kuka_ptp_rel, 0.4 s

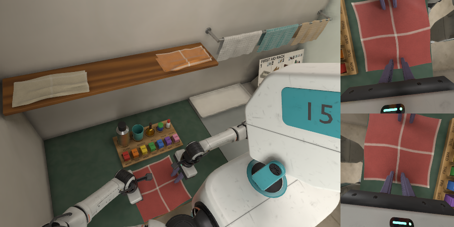R joints 51 16 -89 105 -128 78 0, 312 47 775, 1 21 -98, 100 -3 0, 26. L joints 75 66 -116 120 -110 50 -33, 318 243 775, 0 -21 -98, -100 3 0, 27. Torso joints 405. Base. Camera 39 354 1792, 50 -37 -79, -47 -88 12

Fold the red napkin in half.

R: PTP_REL {A1 -0.04, A2 0.15, A3 0.01, A4 0.16, A5 -0.07, A6 -0.15, A7 -0.04}
R: GRIP(22.0)
L: PTP_REL {A1 0.00, A2 0.08, A3 0.01, A4 0.09, A5 -0.02, A6 -0.06, A7 -0.05}
L: GRIP(22.3)
